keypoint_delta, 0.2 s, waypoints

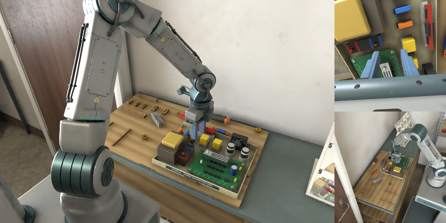R 100 597 712, -1 100 1, 64 -1 77, 38. Base. Camera 702, -1 57 82, 100 2 0

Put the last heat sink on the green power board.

R468501542495499503502500496 B500500500
